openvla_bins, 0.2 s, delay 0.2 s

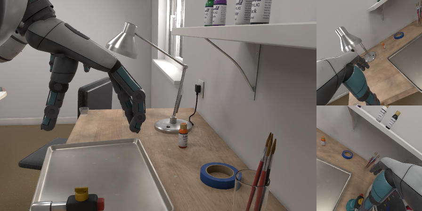R -112 25 465, -1 96 27, 99 -2 12, 119, tips 21 -14 152, 30 130 154, 6 130 155. L -348 -150 1076, -1 96 26, -98 3 -18, 108, tips 22 6 153, 30 -121 155, 6 -123 154. Camera 421, 1 -96 -27

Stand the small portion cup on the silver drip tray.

128 128 128 128 128 128 255 128 128 128 128 128 128 128 128 128 125 141 162 128 113 123 175 128 125 128 128 133 128 128 129 128
